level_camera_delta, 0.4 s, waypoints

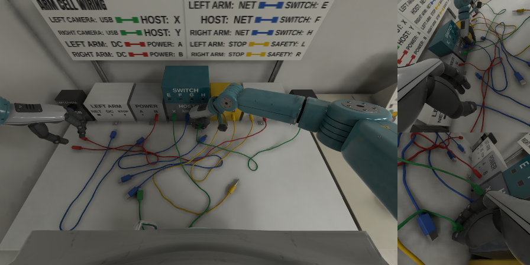R 3 529 401, 3 100 8, -94 0 34, 11, tips 15 31 124, 23 58 126, 6 57 125. L -362 374 246, 0 100 0, -77 0 -64, 28, tips 15 -26 124, 24 -68 125, 6 -68 126. Base. Head 0 55. Camera 546, 0 82 57, 100 0 0

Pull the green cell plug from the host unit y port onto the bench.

R521433435498474500489t503525491i498488495m499488494 L500500500500500500501t500500500i500500500m500500500 B500500500
